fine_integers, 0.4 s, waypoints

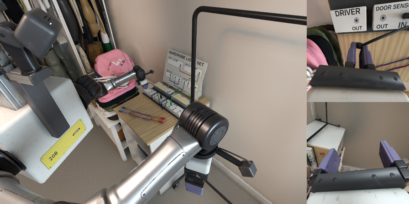R 603 13 496, 0 0 -100, 0 -100 0, 94. L 9 801 136, 3 28 -96, 71 -69 -17, 12. Base. Camera 639 -239 937, -38 68 -63, 91 40 -12
60315,1266,49617,-31413,1,-1,9400,851,80125,13598,-26707,-10954,-2010,1175,0,0,0

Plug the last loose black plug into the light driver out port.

60309,1262,49620,-31416,0,0,9400,1351,82985,14249,-24849,-12928,-5532,0,7,-4,3
